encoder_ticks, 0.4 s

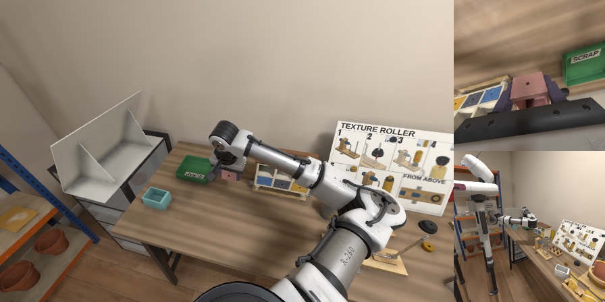R joints 49 86 -81 124 76 -98 82, 690 75 127, 26 -4 -96, 17 99 0, 56. Torso joints 658. Base. Camera 253 14 619, 75 12 -65, 16 -99 0
2604,3022,1131,3454,2913,931,2978,56,658,0,0,2048

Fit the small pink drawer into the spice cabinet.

2799,3081,1221,3598,3054,931,2922,46,653,0,0,2048
